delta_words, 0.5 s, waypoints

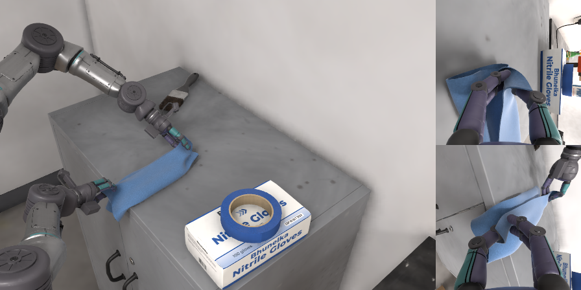R -227 632 642, 44 50 75, 56 -80 21, 0, tips 0 -5 97, 8 4 98, -8 6 97. L -71 624 781, 74 58 -35, 31 -75 -59, 0, tips 0 3 97, 8 -2 97, -8 -6 98. Camera 662, 1 62 78, 100 -1 0

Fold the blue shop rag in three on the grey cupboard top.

R left 6 near 5 open 24t500488499i500514499m500512500 L left 5 up 4 away 5 open 18t500512499i500488500m500492499
